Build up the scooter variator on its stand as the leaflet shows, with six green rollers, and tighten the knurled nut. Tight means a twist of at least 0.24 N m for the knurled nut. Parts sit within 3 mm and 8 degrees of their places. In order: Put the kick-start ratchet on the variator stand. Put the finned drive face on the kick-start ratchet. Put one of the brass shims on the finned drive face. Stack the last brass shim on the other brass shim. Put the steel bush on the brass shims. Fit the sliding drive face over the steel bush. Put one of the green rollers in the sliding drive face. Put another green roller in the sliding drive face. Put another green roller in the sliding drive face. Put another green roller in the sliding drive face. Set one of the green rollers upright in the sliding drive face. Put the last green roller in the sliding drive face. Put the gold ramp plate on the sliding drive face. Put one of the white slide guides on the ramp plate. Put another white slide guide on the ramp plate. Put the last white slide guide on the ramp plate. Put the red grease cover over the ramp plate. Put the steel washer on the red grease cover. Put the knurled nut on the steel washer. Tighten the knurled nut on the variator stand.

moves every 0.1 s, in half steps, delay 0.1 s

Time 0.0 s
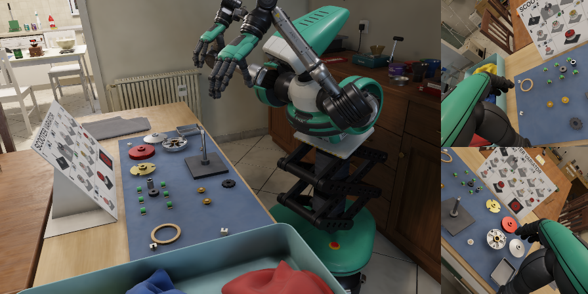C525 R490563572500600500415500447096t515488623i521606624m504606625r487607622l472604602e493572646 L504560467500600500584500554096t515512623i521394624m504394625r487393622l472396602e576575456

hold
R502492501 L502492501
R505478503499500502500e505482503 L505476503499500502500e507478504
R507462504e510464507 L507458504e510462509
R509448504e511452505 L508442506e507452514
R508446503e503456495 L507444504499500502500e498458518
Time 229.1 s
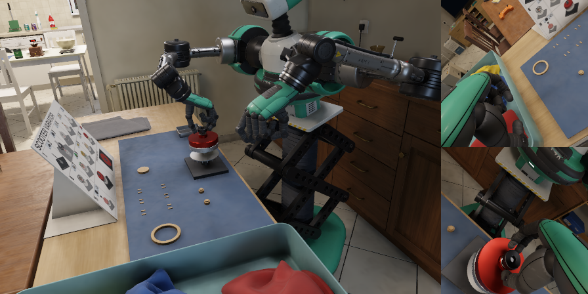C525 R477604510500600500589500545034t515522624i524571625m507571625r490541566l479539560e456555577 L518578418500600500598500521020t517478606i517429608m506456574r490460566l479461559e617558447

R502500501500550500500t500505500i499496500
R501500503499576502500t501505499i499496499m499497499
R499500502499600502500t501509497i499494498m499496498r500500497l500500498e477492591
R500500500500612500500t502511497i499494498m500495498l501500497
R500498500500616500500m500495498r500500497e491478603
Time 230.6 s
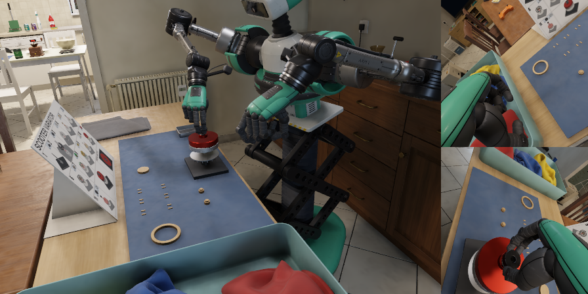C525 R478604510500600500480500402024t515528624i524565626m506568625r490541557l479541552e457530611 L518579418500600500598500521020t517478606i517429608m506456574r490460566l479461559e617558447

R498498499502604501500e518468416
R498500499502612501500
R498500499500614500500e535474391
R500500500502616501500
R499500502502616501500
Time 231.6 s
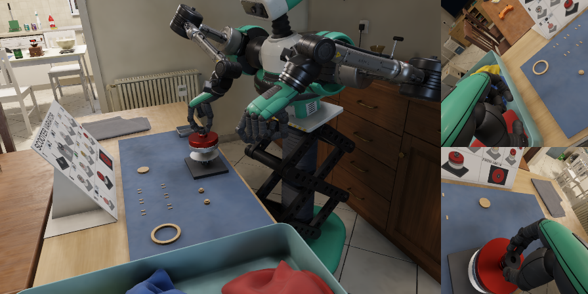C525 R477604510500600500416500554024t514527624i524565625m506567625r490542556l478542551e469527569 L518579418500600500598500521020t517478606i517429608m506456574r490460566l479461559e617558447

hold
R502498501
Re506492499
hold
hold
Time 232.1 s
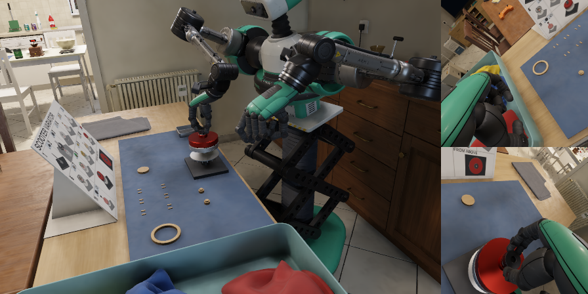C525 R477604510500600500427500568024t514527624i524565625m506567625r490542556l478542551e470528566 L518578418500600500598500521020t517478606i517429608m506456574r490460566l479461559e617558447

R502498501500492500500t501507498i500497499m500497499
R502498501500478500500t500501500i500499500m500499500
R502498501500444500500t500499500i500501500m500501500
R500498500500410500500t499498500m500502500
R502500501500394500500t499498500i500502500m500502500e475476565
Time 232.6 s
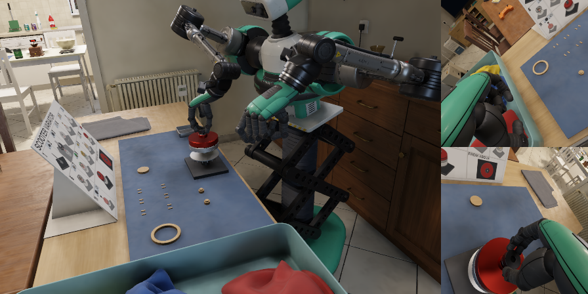C525 R477604510500600500415500553026t515526625i524566626m506568625r490542556l478542551e469527569 L518578418500600500598500521020t517478606i517429608m506456574r490460566l479461559e617558447

R501500503498390499500t499498500i500503500m500503500
R501498503498388499500t500495500i500507500m500505500r500499502l500499501e467492591
R501498503500388500500t500496500i500505500m500503500r501497503l500498504
R502498501500390500500t501498500m500501500r500499506l500499503e468514601
R502498501498390499500r500500504l501498503
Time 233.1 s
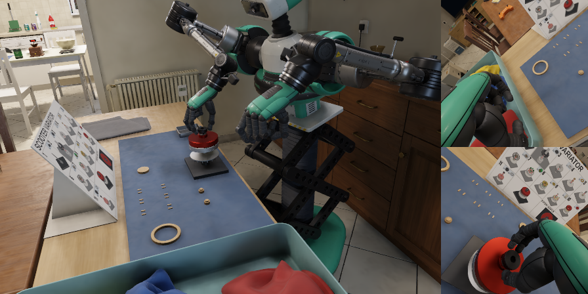C525 R478604510500600501410500457037t514521625i524573626m506573625r490541558l478540553e462524589 L518579418500600500598500521020t517478606i517429608m506456574r490460566l479461559e617558447

R501498503497392498500r500499503l501499504e479528599
R498500503498394499500r500500502e488522581
R496498502498406499500r500500502l500501503
R497498501497420498500r500500502l500500502e492526533
R498498499497426498500r500500502e483546525
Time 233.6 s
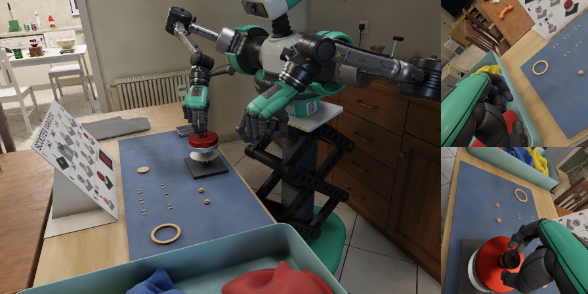C525 R478604510499600502482501402037t515521625i524573626m506573625r490540564l478539558e457530611 L518578419500600500598500521020t517478606i517429608m506456574r490460566l479461559e617558447

R498498499498424499500e475572512
R497500501499420497500
R497500501499414497500
R497502501499404497500e486556457
R500502500498396499500
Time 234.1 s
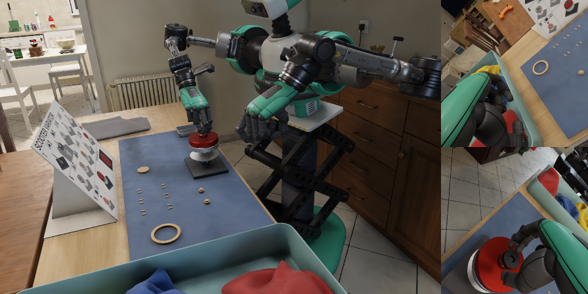C525 R478604511499600501552501415037t515521625i524573626m506573625r490540565l478539560e452546611 L518578418500600500598500521020t517478606i517429608m506456574r490460566l479461559e617558447

R501500498498390499500e498534414
R498500499501388498500
R498500499503388499500e516516395
R500500500502394501500
R501498498500406500500e525498416
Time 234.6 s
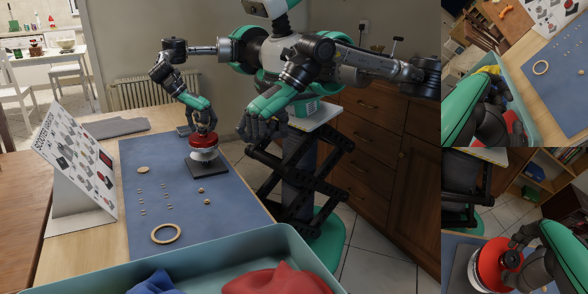C525 R477604510500600500600500497037t515521625i524573626m506573625r490540565l478539560e452554590 L518578418500600500598500521020t517478606i517429608m506456574r490460566l479461559e617558447

R500500500502428501500
R500500500502460501500
hold
hold
hold
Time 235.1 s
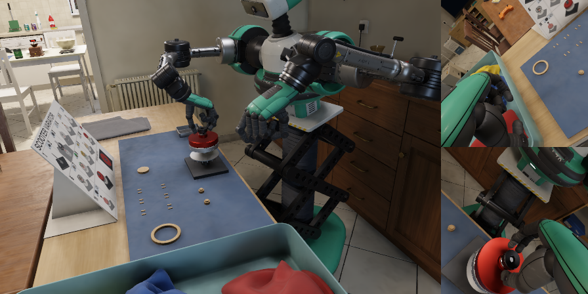C525 R477604510501600500588500548037t515521625i524573626m506573625r490540565l478539560e456555577 L518578418500600500598500521020t517478606i517429608m506456574r490460566l479461559e617558447

hold
R500500500501506503500t500505500i500495500m500496500
R502500501501514503500t500506500i500493500m500491500
R501498503500534500500i500493500m500495500
R501498503500554500500t500505500i500494500m500495500e483498547
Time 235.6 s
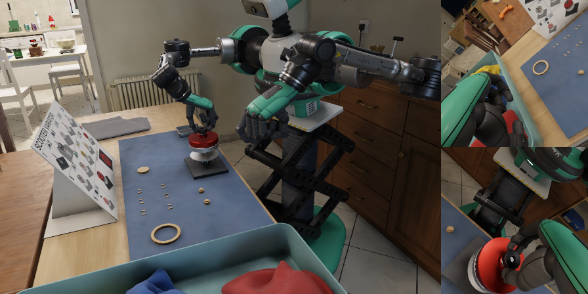C525 R477604510499600500591501541028t515525625i524568626m506567626r490540565l478539560e456555578 L518578418500600500598500521020t517478606i517429608m506456574r490460566l479461559e617558447

R499500502500582500500t501504499i499498499m500499499
R500500500500602500500t501507498i499497498m500496498r500501498l501501498e479490592
R500498500498612499500t501509497i499496498m500495497r500500497
R500498500497614501500r500500497l501501497e492474605
R500498500497614501500i499495499m499494498r500500497
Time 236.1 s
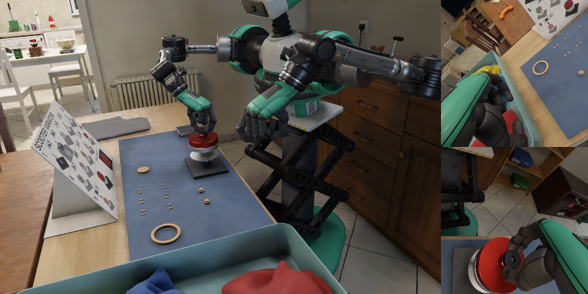C525 R478604511499600501591501459024t515528624i524565625m507567625r490540563l479540558e451553596 L518578418500600500598500521020t517478606i517429608m506456574r490460566l479461559e617557447

R501496498497610501500r500500497l500500498e509448576
R501496498498598499500r500500497l500500498e516432552
R498496499498584499500r500500497l500500498
R498496499500578500500
R500496500499576502500t500509498r500501498l500501498
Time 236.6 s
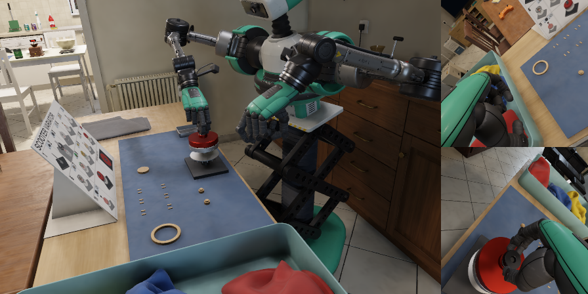C525 R478604510500600501526501403024t516527624i524565625m506567625r490540559l479540554e454539613 L518578418500600500598500521020t517478606i517429608m506456574r490460566l479461559e617558447

R500498500500574500500e516456487
R500498500500574500500e508476477
R500498500502584501500t500507499i499496499m500495499r500501498l500501498
R498498499502594501500t500508498
R498498499499602502500i499495499m500494498r500501499e519468419
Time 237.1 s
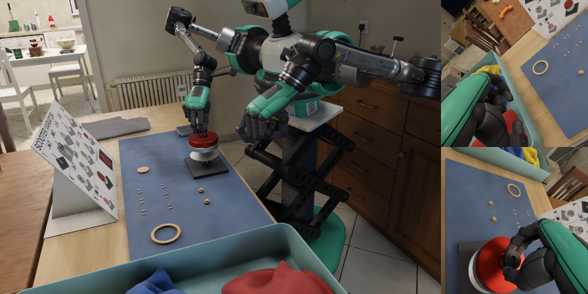C525 R478604510500600501455501411024t515528624i524565625m506567625r490541557l478541552e457529608 L518578418500600500598500521020t517478606i517429608m506456574r490460566l479461559e617558447

R498498499499610502500r499502499
R498498499502614501500t500509498e532478391
R500500500502616501500
R499500502502616501500e537500402
R499498502502614501500
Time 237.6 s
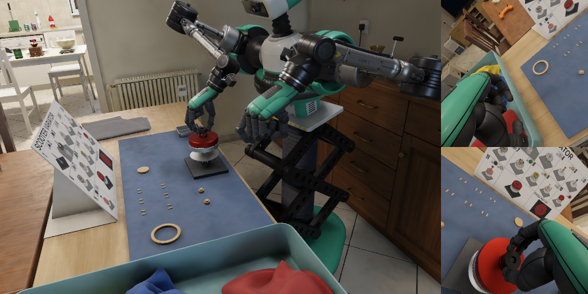C525 R478604510500600500400500491024t515527624i524564625m506566625r490543555l478542551e464524583 L518578418500600500598500521020t517478606i517429608m506456574r490460566l479461559e617557447

R499498502502606501500
R501498503502590501500e520520449
R501498503500562500500
R502498501500530500500
hold
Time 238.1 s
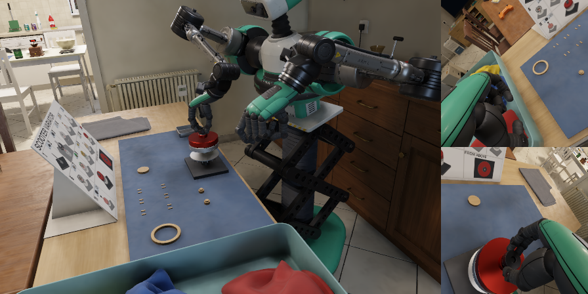C525 R477604510500600500423500564024t515527624i524564625m506567625r490543555l478542551e470528567 L518579418500600500598500521020t517478606i517429608m506456574r490460566l479461559e617558447

Rt500508498i500497499
Rt500509498
R502498501500494500500t500505499i500498499m500497499
R502498501500486500500t500499500i499500500m500499500
R502498501500460500500i499501500m500501500
R502498501498420499500t499498500i500501500m500502500e485478543
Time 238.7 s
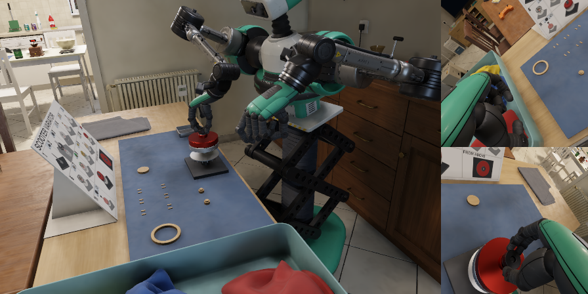C525 R477604510499600500421499561025t515527624i524566625m506567625r490543555l478542551e470528567 L518578418500600500598500521020t517478606i517429608m506456574r490460566l479461559e617558447

R502498501498390499500t499498500i500502500m500503500
R501498503500380500500t499497500i500502500m500503500e468484582
R501500503500380500500t500496500i500506500m500504500r500498504l501498502e464494596
R502500501498380499500i500505500l500499503e463506608
R502498501498380499500r500498507l501498506
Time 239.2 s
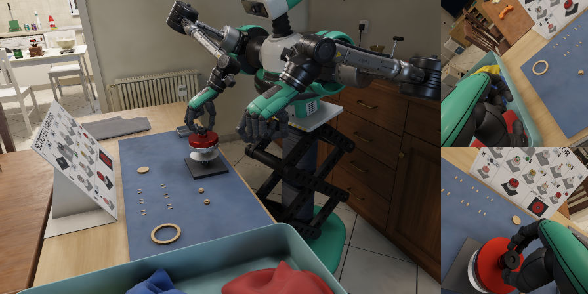C525 R478604510500600501403500474033t514523624i524570625m506571625r490543556l478541551e463524585 L518578418500600500598500521020t517478606i517429608m506456574r490460566l479461559e617558447

R501498503498382499500r500500504l500500504e470530612
R499500504498392499500r500500504l500500502e482524594
R499498502498406499500l500500502e494512566
R497498501498418499500r500500502
R498498499497424498500r500500502
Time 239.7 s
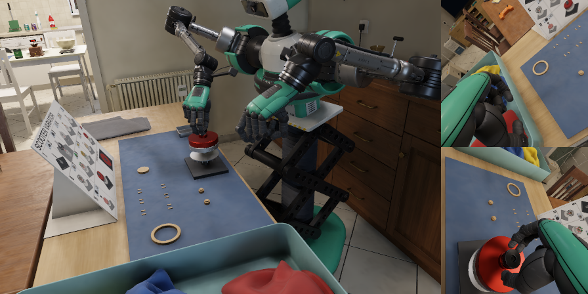C525 R478604510499600501471501404037t515521624i524573625m506573625r490541564l478540557e457528609 L518578419500600500598500521020t517478606i517429608m506456574r490460566l479461559e617557447

R498498499497424498500l501500501
R496498499499424497500r500499501e474572509
R496500502501424498500
R497502501499414497500l500499501
R498500499499404497500
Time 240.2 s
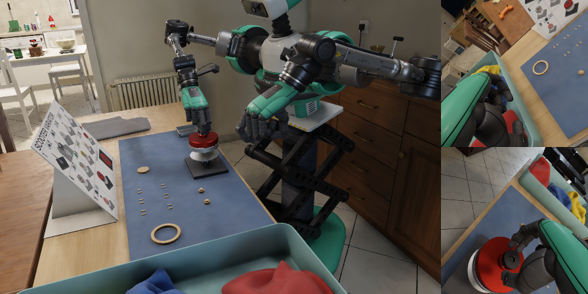C525 R478604511499600501539501408038t515521624i524573625m506573625r490540566l479540559e453542613 L518578418500600500598500521020t517478606i517429608m506456574r490460566l479461559e617558447

R500500500501394498500e491548431
R500500500501386498500e499532408
R501500498501382498500
R501500498501380498500e519512390
R501500498500392500500
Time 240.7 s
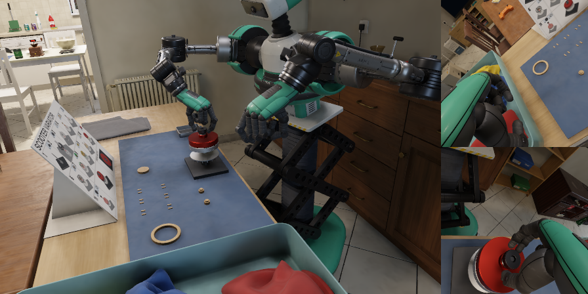C525 R477604511499600500598501481038t515521624i524573625m506573625r490540566l478539560e451554594 L518578418500600500598500521020t517478606i517429608m506456574r490460566l479461559e617558447

R500500500500410500500
R500500500502442501500e519498447
hold
hold
R499500502502500501500
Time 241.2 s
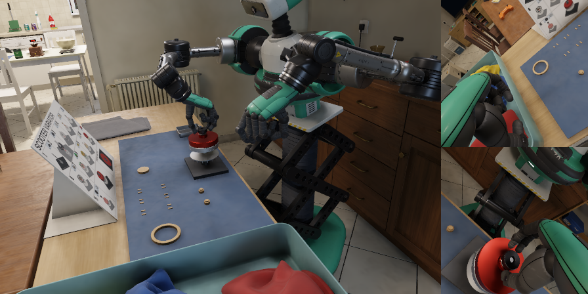C525 R477604510500600500589500546038t515521624i524573625m506573625r490540566l478539560e456555577 L518579418500600500598500521020t517478606i517429608m506456574r490460566l479461559e617558447

hold
Rt500501500i500499500m500499500
R500500500500504500500t500507500i500493500m500493500
R500500500500510500500t500510500i500495500m500490500
R500500500500528500500t500504500i500494500m500495500
R500500500499548502500t501500500i500499500
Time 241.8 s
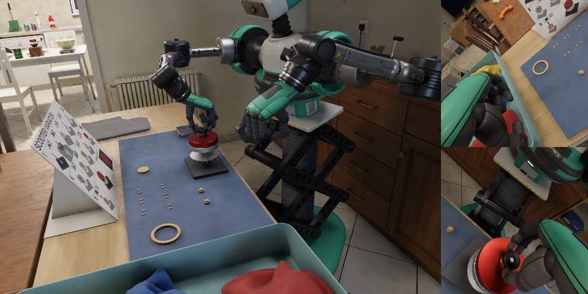C525 R477604510500600500590500543027t515526624i524568626m506568626r490540566l478539560e456555578 L518578418500600500598500521020t517478606i517429608m506456574r490460566l479461559e617558447

R501500503499572502500t501504498i500498499m500498498r500500499l501501499e480494561
R501500503500596500500t502510498i499496499m500495498r500500497l501500497
R499498502500610500500t501510498l501500497e482486599
R500498500498612499500i499496499m500494498r500500497l501500497
R500498500498612499500r500500497l501501497e498468595
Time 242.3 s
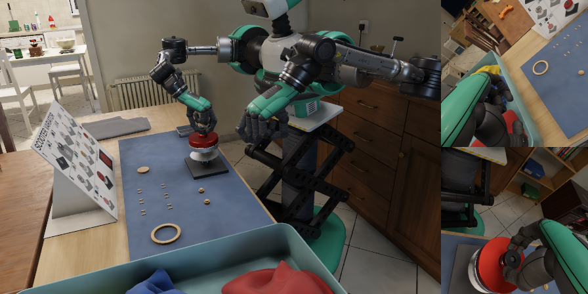C525 R477605511499600501596501474024t515528624i524566625m506568625r490540563l479539557e451553595 L518578418500600500598500521020t517478606i517429608m506456574r490460566l479461559e617558447

R500498500497610501500m500493498
R500498500497600501500r500500497l500500498e515436561
R500498500497586501500l500500498
R500498500500578500500r500501497l500500498e524424511
R500498500500576500500
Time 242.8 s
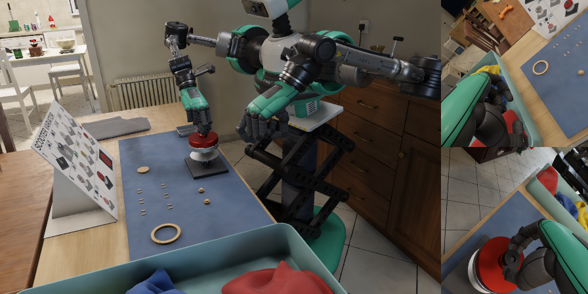C525 R478605510499600500537501407024t515528624i524566625m507567626r490540559l479540554e453541613 L518578418500600500598500521020t517478606i517429608m506456574r490460566l479461559e617557447

R500498500500574500500e517456490
R500498500500574500500t499508498r500501499l500501499
R500498500500582500500
R499498497499592502500
R499500497499600502500r500501499l500501499
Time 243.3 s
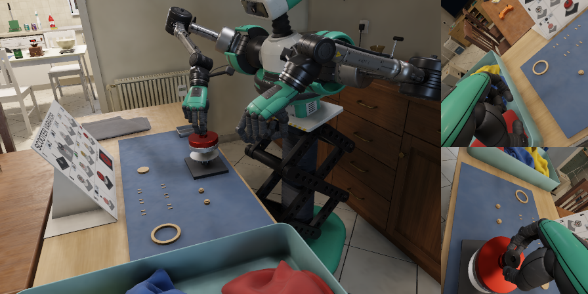C525 R478605510500600501468501405024t515528624i524566625m507567626r490541557l478541552e457529609 L518578418500600500598500521020t517478606i517429608m506456574r490460566l479461559e617558447

R498500499500606500500e522474406
R498500499500612500500
R498500499502614501500e536488389
R500500500502612501500
R500500500502612501500e534508410
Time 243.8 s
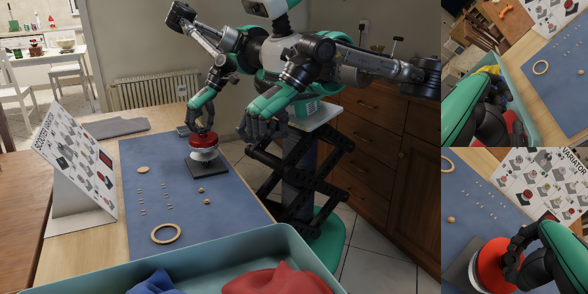C525 R478605510500600500404500473024t514527624i523565625m507566625r490542556l478542551e463524585 L518578418500600500598500521020t517478606i517429608m506456574r490460566l479461559e617558447

R500500500503608499500
R500500500503594499500
R500500500500570500500
R502498501500536500500
Rt502508498i500499500m499495498r499501499
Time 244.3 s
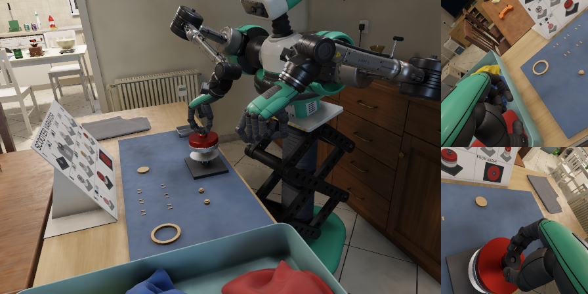C525 R477605510499600500418499557024t514527624i523565625m507567626r490542556l478542551e469528568 L518578418500600500598500521020t517478606i517429608m506456574r490460566l479461559e617558447

Rt502506499r499501500
R500500500500500500500i500499500l500500501
R500500500500498500500t500503499i500499500m500497499e503492502
R500500500500490500500t500501500m500499500l501500500
R500500500500468500500t500499500i500501500m500501500l500500499
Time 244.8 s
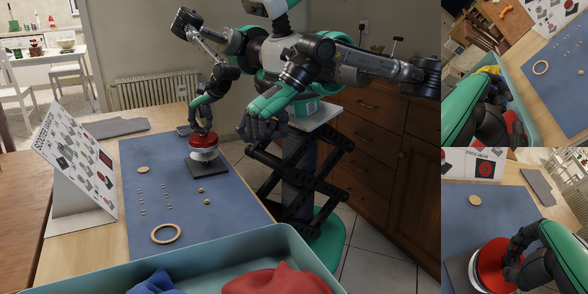C525 R477605510500600500420499560025t515527624i524566625m506567626r490543556l478542551e470528567 L518578418500600500598500521020t517478606i517429608m506456574r490460566l479461559e617558447

R500498500498430499500t500498500m500502500r500500499
R501498503498398499500t499498500i500503500m500502500e476478564
R502498504500384500500t499498500i500503500m500503500
R501498503500380500500t500496500i500505500m500504500r501498502l501500501e465492595
R501500503498380499500t500497500r500499504l501498505
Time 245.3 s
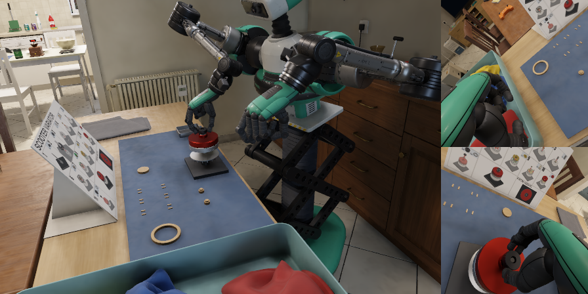C525 R478605510500600501400500497030t514524624i524569625m506570626r490543556l477542550e465524579 L518578418500600500598500521020t517478606i517429608m506456574r490460566l479461559e617558447

R501498503498382499500r500497505l501499504e466514615
R501500503498382499500r500499506l501498506
R501498503498388499500e481528596
R499498502498404499500r500501503l500499504e492512572
R497496501496418499500r500500502l500500502
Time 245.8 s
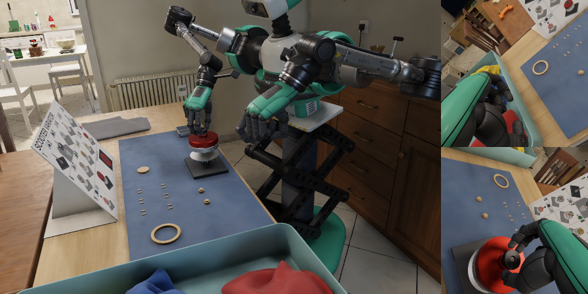C525 R478605510500600502455501411037t514521624i524572625m506573626r490540563l479539557e457529606 L518578418500600500598500521020t517478606i517429608m506456574r490460566l479461559e617558447

R498498499497424498500r500500502
R498500499499426497500
R498500499498426499500e473580511
R497500501498424499500e470610501
R496502502501414498500e476610479
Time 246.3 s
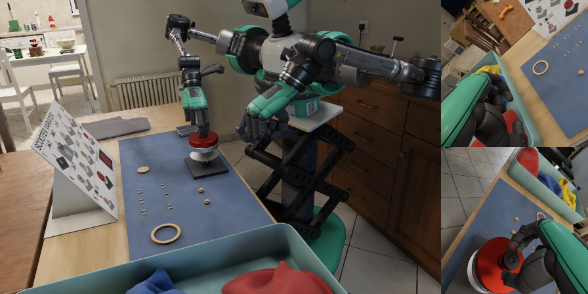C525 R478604510499600500524501403037t514521624i524572625m506573626r490540566l479539559e454538613 L518578418500600500598501521020t517478606i517429608m506456574r490460566l479461559e617558447

R496498502501400498500
R502504501501390498500
R501500498499384497500e501530409
R501500498501382498500
R500500500501382498500e519506390
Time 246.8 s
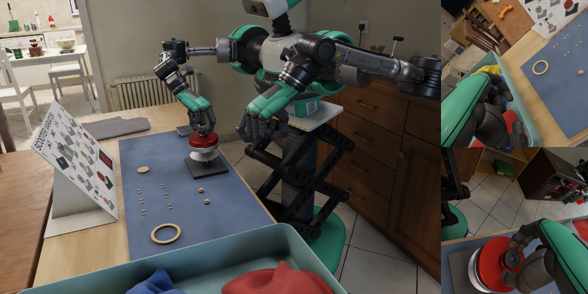C525 R477605511499600500592501460037t514521624i524572625m506573626r490540566l479539559e451557600 L518578418500600500598500521020t517478606i517429608m506456574r490460566l479461559e617557447

R500498500500394500500e524490400
R500498500502414501500
R500498500502446501500
R500500500
R499500502501496503500
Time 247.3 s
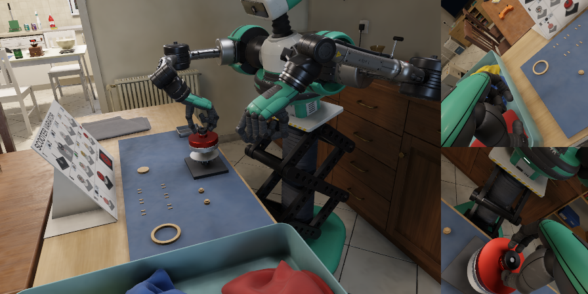C525 R477604510501600500591499542037t514521624i524572625m506573626r490540566l479539559e455558578 L518578418500600500598500521020t517478606i517429608m506456574r490460566l479461559e617558447

hold
Rt501501500i500498500m500497499
R501500498502506501500t501505500i500495500m500494499
R501500498502512501500i500495500
R500500500500528500500t500504500i500495500m501496500e492494523
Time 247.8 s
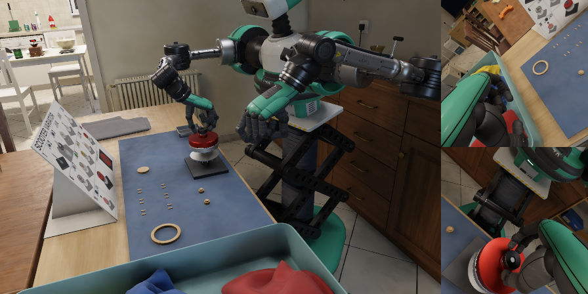C525 R477604510500600500591500542033t515523624i524570625m506570625r490540566l479539559e456558578 L518578418500600500598500521020t517478606i517429608m506456574r490460566l479461559e617558447

R499498502499550502500t500504500i500495500m501496500
R499498502499576502500t500499500m500499500
R500498500500598500500t500503499i499499499e478496589
R500500500498610499500t501507498i499497499m499496498r500500497l500501498
R498500499497614501500t501509498i499496499m500495498l501500497e491478607
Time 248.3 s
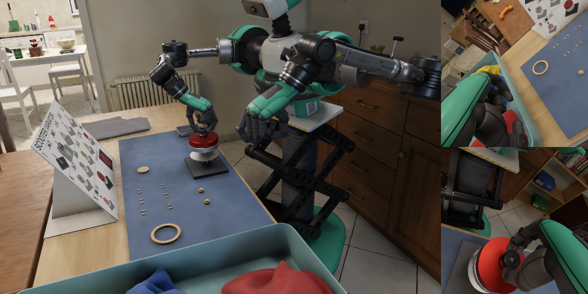C525 R478605511499600501599501489026t515526624i524565626m506568626r490540566l479539559e452557591 L518578419500600500598500521020t517478606i517429608m506456574r490460566l479461559e617558447

R498498499497616501500i499495499r500500497l501501497
R500498500497614501500m500495499r500500497l501501498e508448578
R501498498498600499500t499507499r500500497l500500498e516420552
R499498497498584499500r500500497l500500498e526394525
R498498499499576502500t500508498r500500497l500500498e533394505
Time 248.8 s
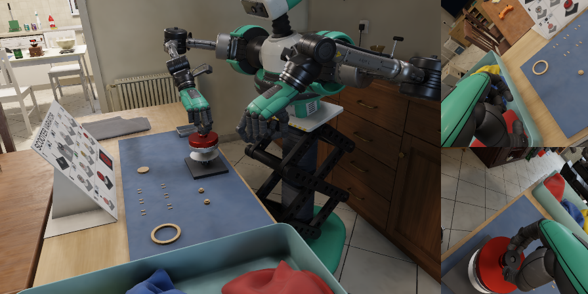C525 R478605510499600501544501410024t515527624i524565625m506567625r490540561l479540555e452545612 L518578419500600500598500521020t517478606i517429608m506456574r490460566l479461559e617558447

R499498502499572502500
R499500502500572500500r500501498l500501498e522448486
R498500499500572500500
R498498499500578500500t500507499r500501498l500501498
R498498499500592500500t500508498r499501499
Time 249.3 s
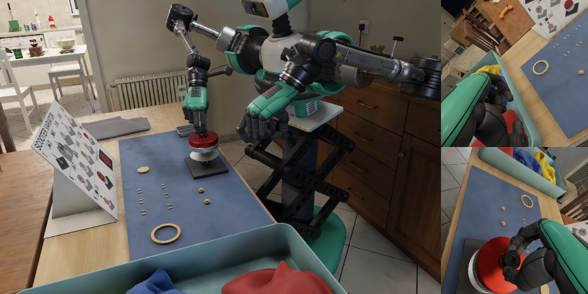C525 R478605510500600501479500402024t515527624i524565625m506567625r490541557l478541552e459526610 L518578418500600500598500521020t517478606i517429608m506456574r490460566l479461559e617558447

R498500499500602500500l500501499e523468419
R498500499499608502500r500502499
R498500499501612503500e536478394
R498500499502614501500
R498500499502614501500e537502402
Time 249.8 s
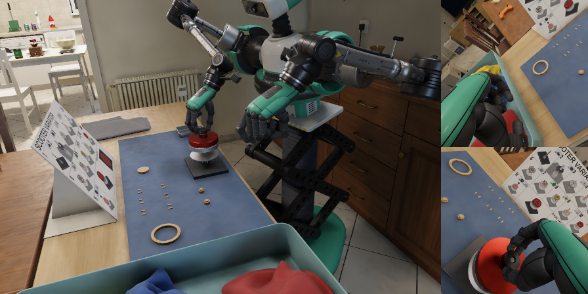C525 R478605510500600500410499457024t515527624i524565625m506567625r490543556l478542551e465520589 L518578418500600500598500521020t517478606i517429608m506456574r490460566l479461559e617558447

R500500500500614500500
R500500500500608500500e529518428
R500500500501594498500
R502500501503570499500
R502500501501538498500
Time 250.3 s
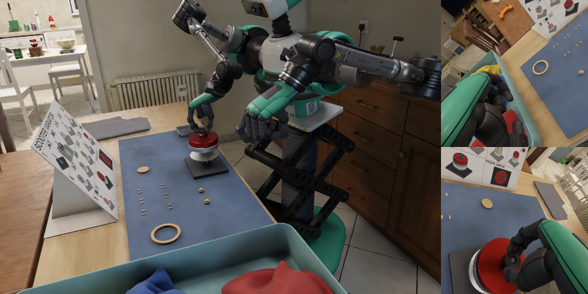C525 R477605510499600500414499551024t514527624i523565625m506567625r490543556l478542551e472523568 L518579418500600500598500521020t517478606i517429608m506456574r490460566l479461559e617558447

R502500501500512500500t501507498i500497499
Rt501505499i500498499m500496498
Rr499500501l501499501
R500498500500496500500t501503500i500499500m500498500r500500501
R500498500500490500500t500501500i500499500m500499500r500500499l500501500
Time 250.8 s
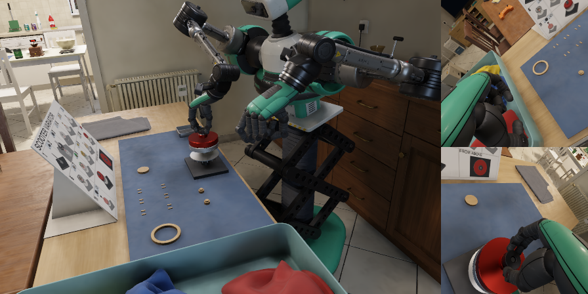C525 R477605510499600500424499565025t514527624i524565625m506567625r490543556l478542551e473525566 L518578418500600500598500521020t517478606i517429608m506456574r490460566l479461559e617558447

R502500501500468500500t500499500i500501500m500501500r500500499l500501499
R502500501498428499500t500499500m500501500e490478537
R500498500499396497500t499498500i500502500m500502500
R501498503500382500500t499497500i500503500m500503500e471478579
R501498503500380500500t499496500i500504500m500504500
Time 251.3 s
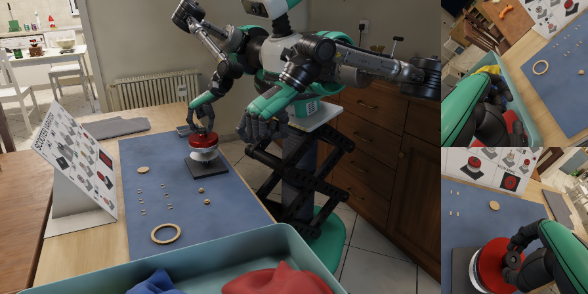C525 R477605509500600500403500523029t515525624i524567625m506569626r490543556l478542551e470521573 L518578418500600500598500521020t517478606i517429608m506456574r490460566l479461559e617558447

R501498503500380500500t500497500i500504500r500499502l500499502e461500604
R501498503498380499500i500503500r500497503e463512612
R501498503498380499500r500499505l501498505
R501498503498386499500t501500500r500499503l501497504e474530599
R499500502498404499500r500499506l501498505e489514570
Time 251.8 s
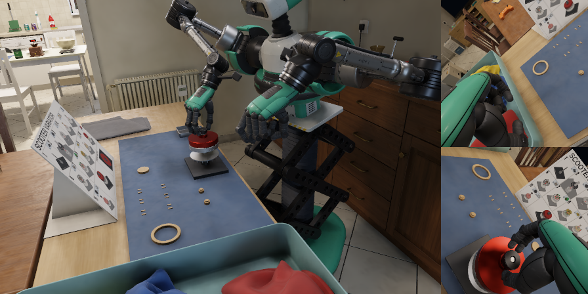C525 R478605510499600501435501424036t514521624i524572625m506573626r490541559l478541553e461523600 L518578418500600500598500521020t517478606i517429608m506456574r490460566l479461559e617558447

R497498501498420499500r500499505l500499504
R498496499498428499500r500500504
R498500499498428499500e473562530
R497500501498428496500e463600523
R496500502499428497500e465612513
